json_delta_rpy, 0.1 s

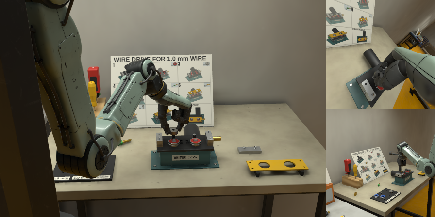R 593 -78 117, 0 0 -100, 75 -66 0, 13, tips 20 33 148, 21 76 150, 8 54 76, -14 51 68. Base. Camera -461 -428 699, 85 31 -42, 34 -94 -1

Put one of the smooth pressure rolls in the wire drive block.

{"arm": {"position": {"x": 0.1, "y": 0.0, "z": -4.9}, "grip": 0.00}}
